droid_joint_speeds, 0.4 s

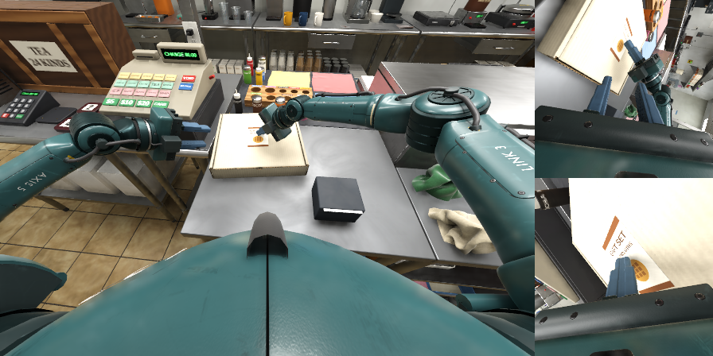R joints 87 13 -110 61 107 -26 -102, 651 27 75, 43 56 -71, -44 -56 -70, 0. L joints 34 65 -37 123 -106 41 83, 485 173 188, 59 -63 -50, 27 -43 86, 36. Torso joints 435. Base. Head 0 52. Camera 105 0 495, 61 0 -79, 0 -100 0

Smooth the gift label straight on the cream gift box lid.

[-0.10, -0.03, 0.04, -0.10, 0.01, 0.01, -0.09, 1.00, 0.01, -0.01, -0.01, -0.02, 0.01, 0.01, -0.02, 0.67, 0.000, 0.000, 0.000, 0.000, 0.00, 0.00]
